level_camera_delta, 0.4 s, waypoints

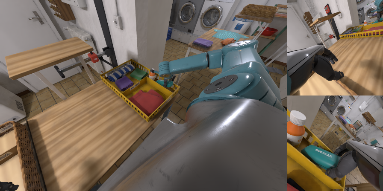R 181 501 515, 4 100 3, 68 -5 73, 53, tips 15 12 124, 21 80 125, 4 79 125. L -410 424 -71, 29 92 27, 25 19 -95, 41, tips 15 -19 125, 21 -75 125, 4 -75 125. Base. Head -46 52. Camera 586, 0 78 62, 100 0 0

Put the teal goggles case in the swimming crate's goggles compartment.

R500502500500500500501t500499500i500501500m500501500 L500500500500500500499t500499501i500500500m500500500 B500500500
